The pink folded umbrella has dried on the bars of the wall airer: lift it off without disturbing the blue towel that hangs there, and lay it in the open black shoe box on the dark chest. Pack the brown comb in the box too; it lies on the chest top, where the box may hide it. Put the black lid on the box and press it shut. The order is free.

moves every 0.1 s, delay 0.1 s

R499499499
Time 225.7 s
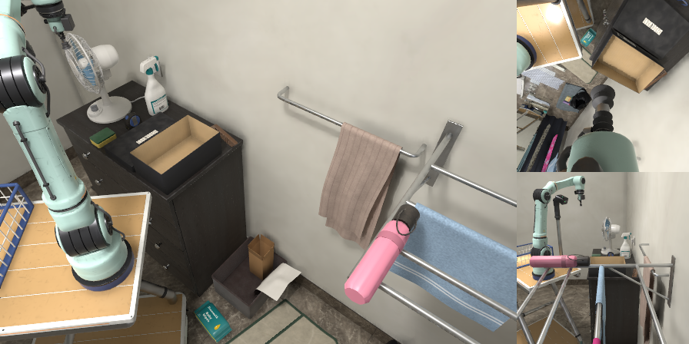C545 R364620502500600500490500600040e378594413

R504500499
R512502498500499500500
R526504496499497499500
R542506494498496499500
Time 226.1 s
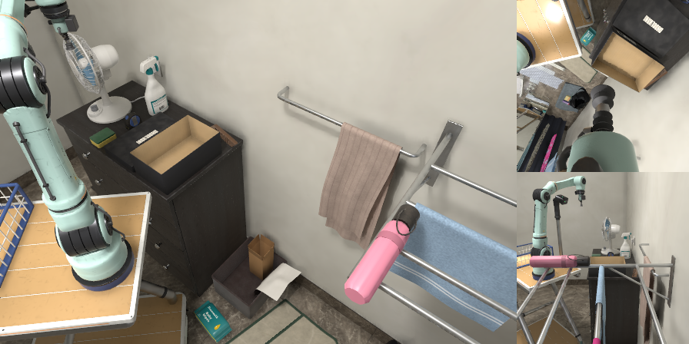C545 R368621502500600500489500599040e379594412

R553507492498495499500
R558508490498494499500
R559508489498494499500
R560507489498494499500
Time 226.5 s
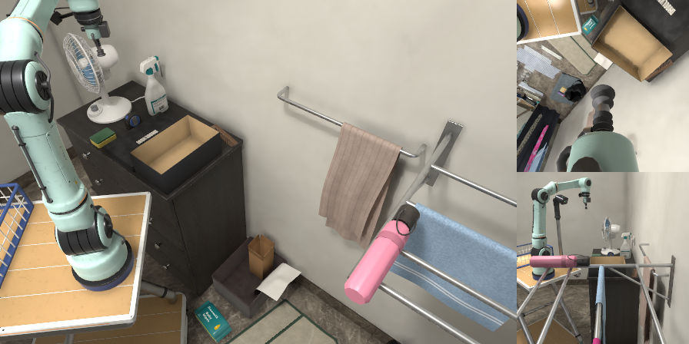C545 R396625497501600496480504598040e384593407

R560507487497494498500
R559506485497494498500
R558506484497493498500
R559505482497493498500
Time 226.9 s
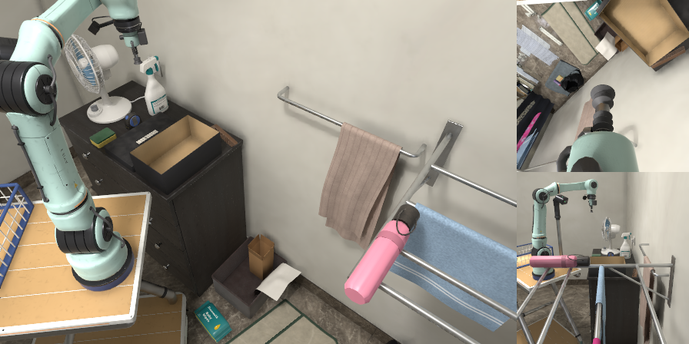C545 R423628490504600492470509595040e387593408

R558504480497493498500
R557503478497493498500
R556502476497492498500
R555501474497492498500
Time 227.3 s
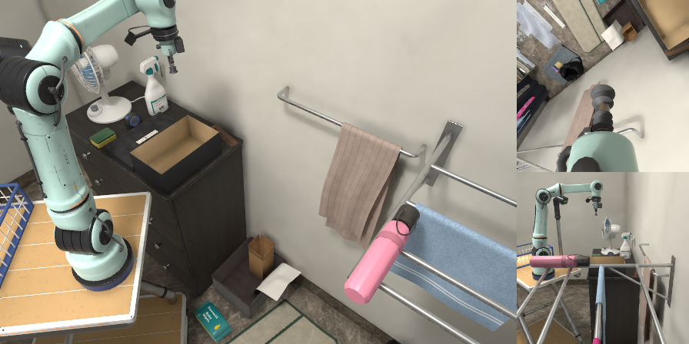C545 R449630480507599488459514590040e390594411

R553500471496492498500
R552499468496491498500e509503512
R550497464496490498500
R547496462496490498500
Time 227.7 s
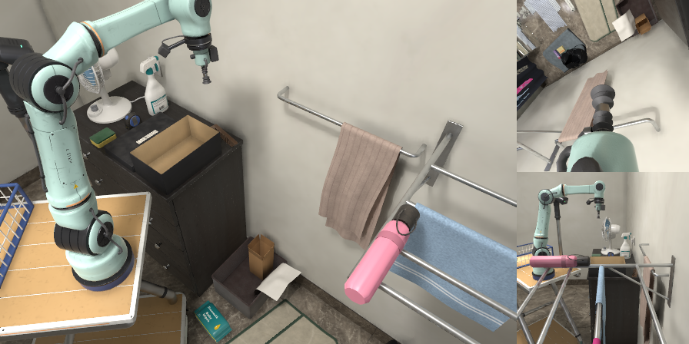C545 R473630466511598484448520583040e395595416

R545496458496490498500
R543496456496490498500
R541496455496491498500
R540497453496492498500
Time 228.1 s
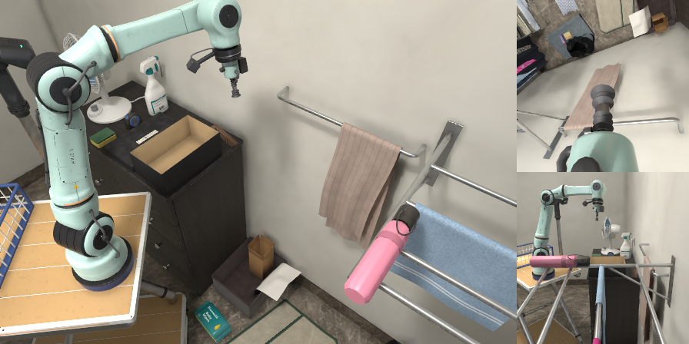C545 R493628446515597480437525573040e401596417

R538498452497492498500
R537498451497492498500
R536498450497493498500
R535498450497493498500
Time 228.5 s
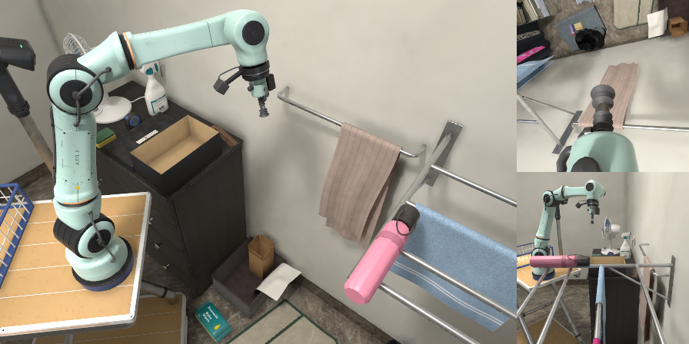C545 R511628424520595478429530564040e410598417

R534498449497493498500
R534498448497493498500e528509501
R533499448497494498500
R532499448497494498500
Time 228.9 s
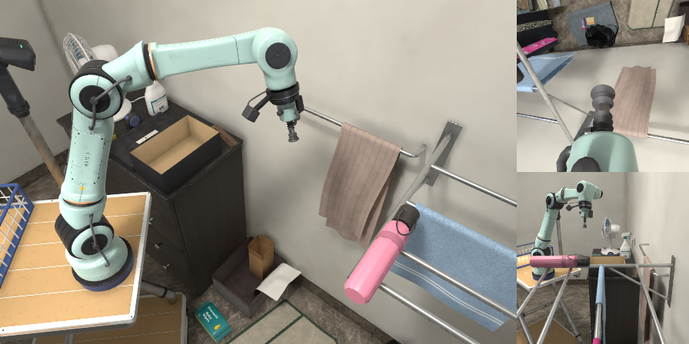C545 R524628404524594476424533556040e419601417

R532499447498494498500
R532499448498494499500
R531499447497495499500
R530499446497495498500
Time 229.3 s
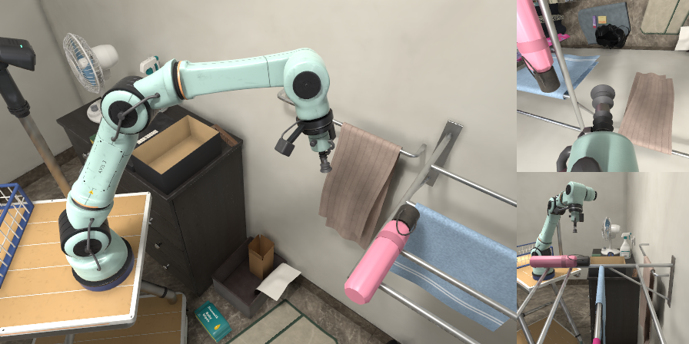C545 R539628380527593475420536547040e435607412

R529499448498495498500
R527499452498495499500
R520500461498496499500
R512499474499498499500
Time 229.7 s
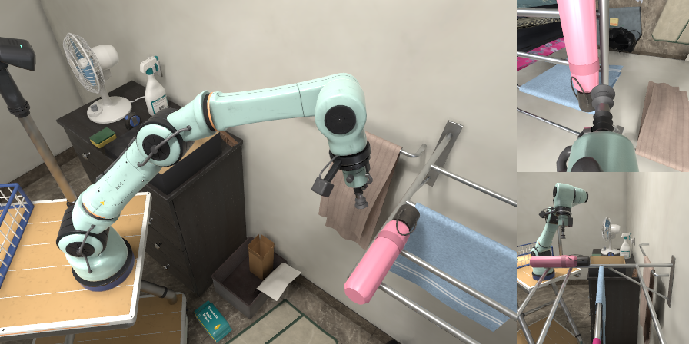C545 R552628357530592474417538540040e454619400

R506498487500499499500
hold
hold
hold
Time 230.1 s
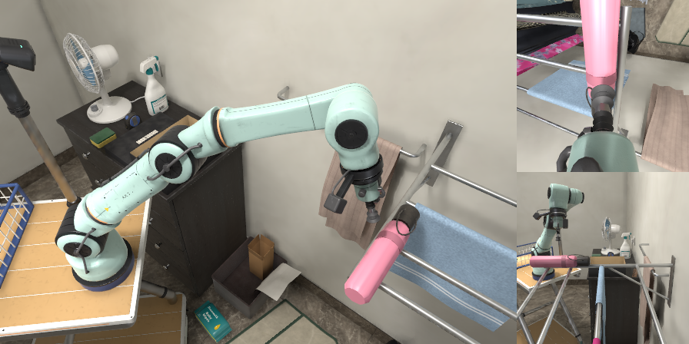C545 R555628352531592475416539538040e460625393

hold
R498499500
R499500500500500500460
R502506498
R505514495
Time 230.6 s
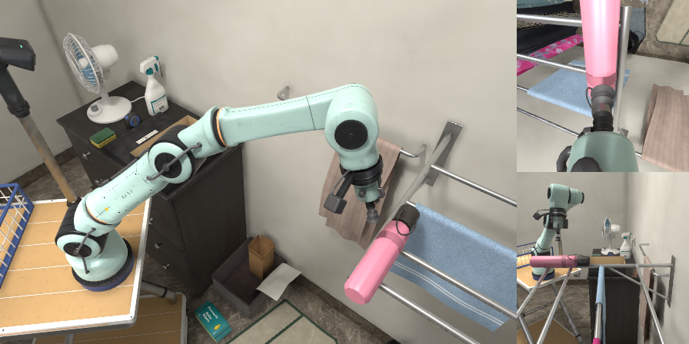C545 R555629351531591475416539538040e460625393

R508523492
R509526492
R507520494
R503512496
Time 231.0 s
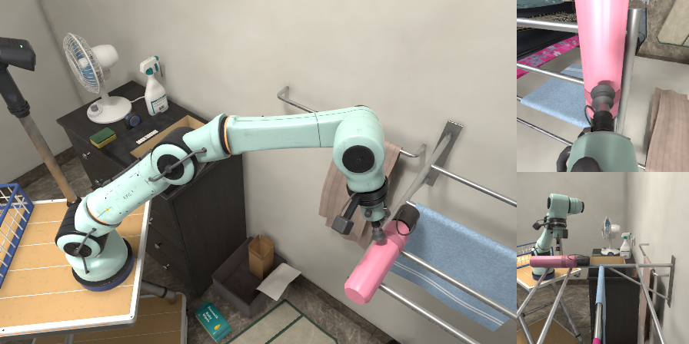C545 R559640348531592475416539539000e462626393

R501508497
R501505499
hold
hold
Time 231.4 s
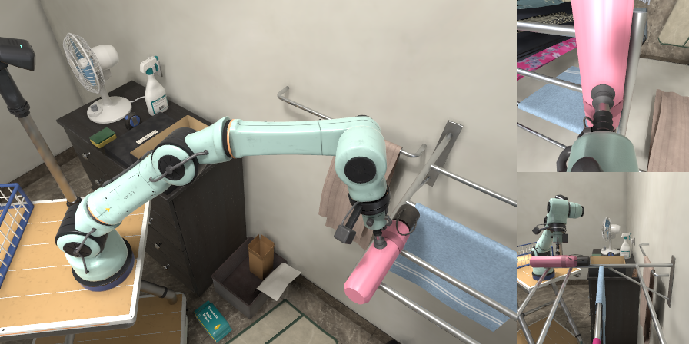C545 R560643347531591475417539539000e462627393

R499496500
R498490501
R496483502
R492480504
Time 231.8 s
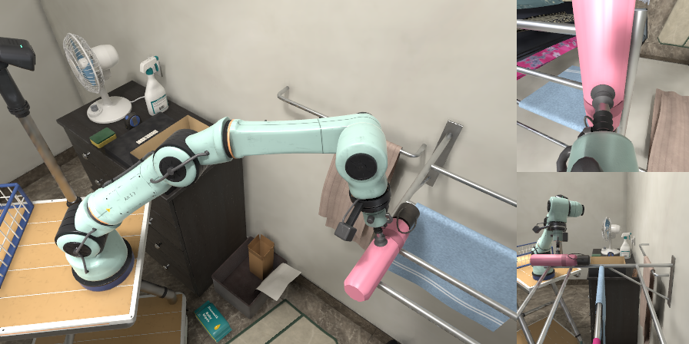C545 R560640347531592474416539538000e462627392

R486480509
R482483514e482482516
R484488512
R489492508
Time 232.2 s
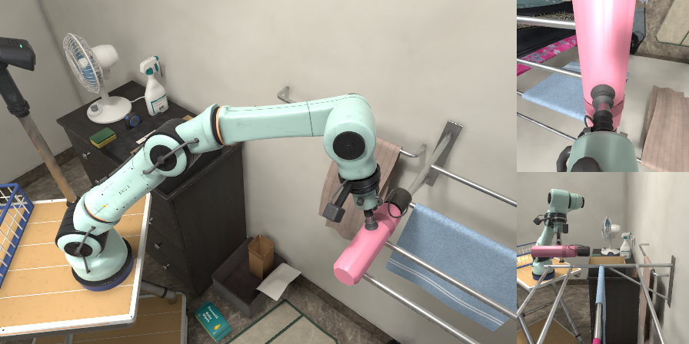C545 R554633352531591474417539538000e458623395

R494496503
hold
hold
hold
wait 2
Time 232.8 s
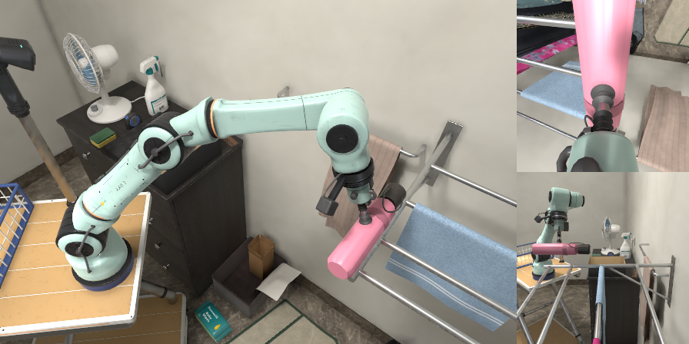C545 R552632353531592474416539538000e455620398

R498497500
hold
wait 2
R493498505
R485498512
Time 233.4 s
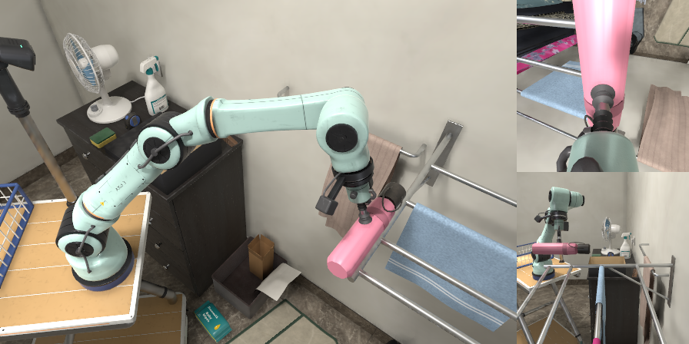C545 R552632354531592474416539539000e453618399

R475498523501501501500
R466501532502501502500
R460504539502500503500
R458508542502500503500
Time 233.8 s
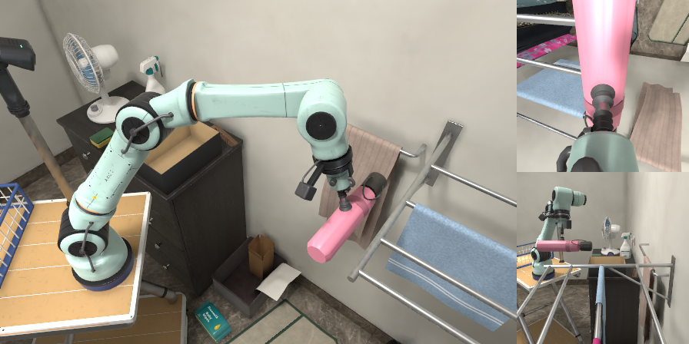C545 R542632364530592476416538540000e441610405

R458512543502500503500
R460515543502500503500
R461517542502500503500
R461518543502500503500
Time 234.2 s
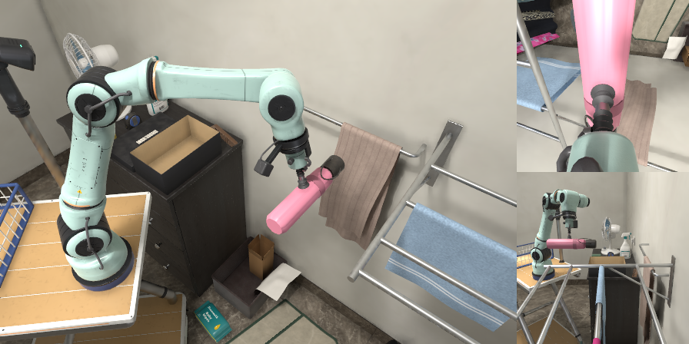C545 R524638383526594478415533541000e419599410

R461519543502499502500
R461519543502499502500
R462519543502500503500
R463520543502500503500
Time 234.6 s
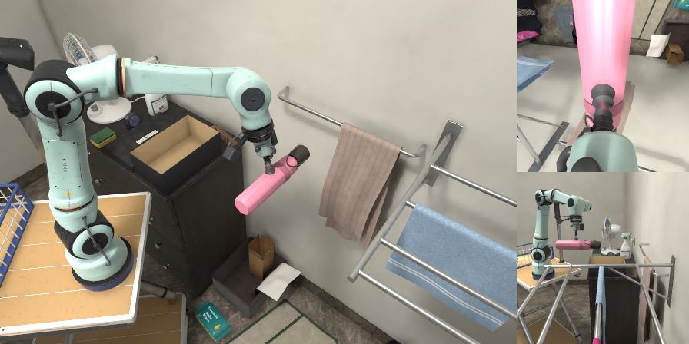C545 R507647403523595481413529541000e402594405

R463520543503500502500
R463520543503500502500
R463520544502500503500
R464521544502500503500
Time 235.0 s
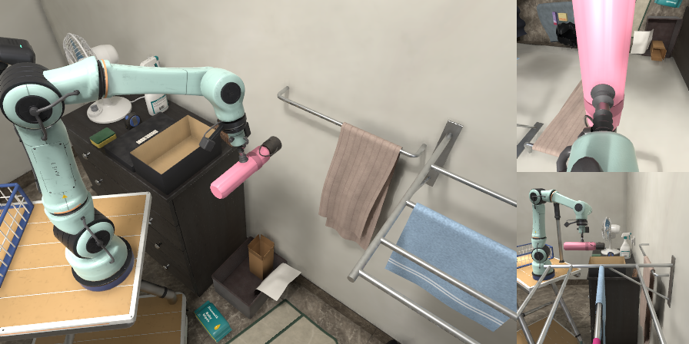C545 R489659425519597485412524542000e392593399

R464522544502500503500
R465522544503500503500
R465522544503500503500
R466522544502499503500
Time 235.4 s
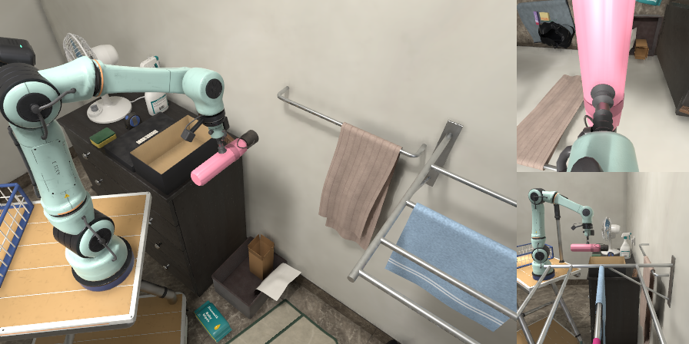C545 R474669445515598488412519543000e391593401

R466523545502499503500
R466524544503500503500
R468525544503500503500
R469525545503500503500
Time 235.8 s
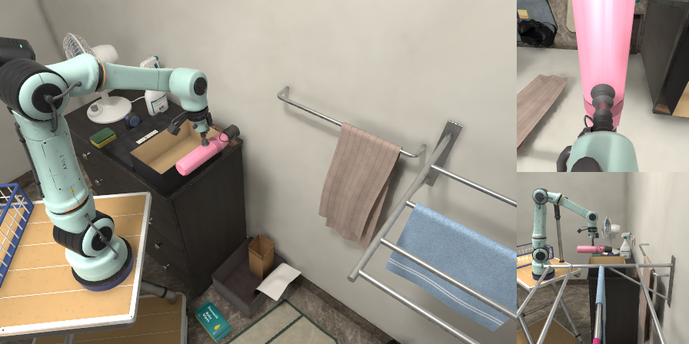C545 R459680465511599491411514543000e393594410

R469525545503500503500e502506531
R469525545503500503500
R470526545502500503500
R471526545502500503500
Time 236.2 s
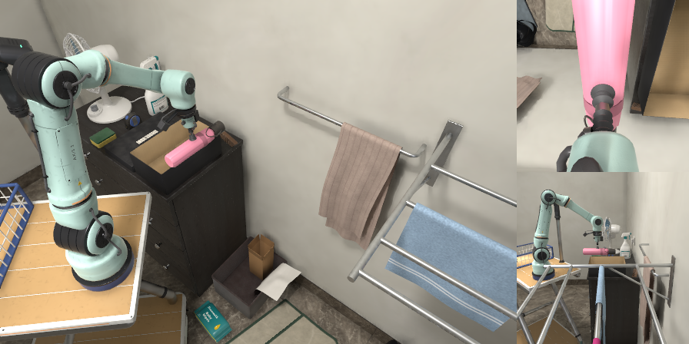C545 R445693486506600495410508544000e394597424

R470526545503500502500
R470526545503499502500
R472524543502499503500
R476521538502500503500
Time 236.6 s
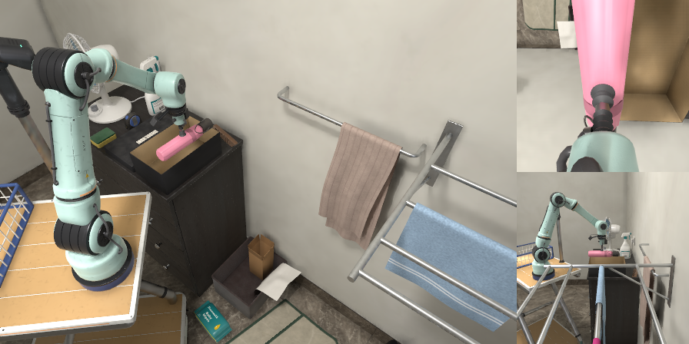C545 R434704503503600497410504543000e394602437

R483515528
R489508517
R494503507501500500500
hold
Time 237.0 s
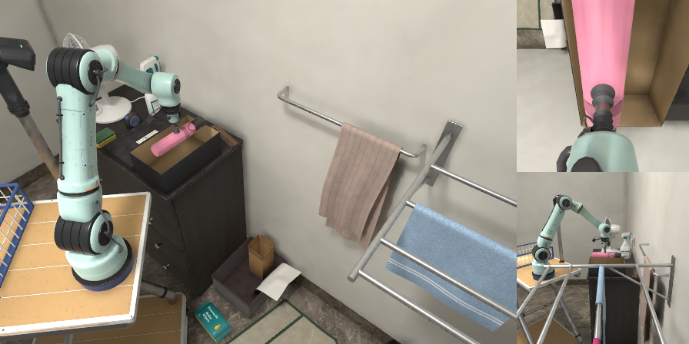C545 R426711516500600499410501544000e394607447

R500498500
hold
hold
hold
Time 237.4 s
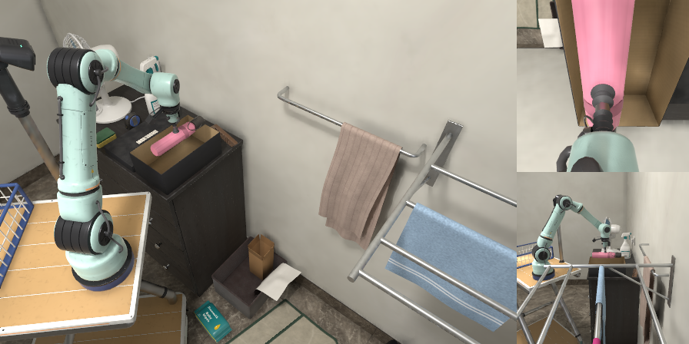C545 R425712517500600500410500544000e394607448

hold
R501498499
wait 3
R499505500
R499513500
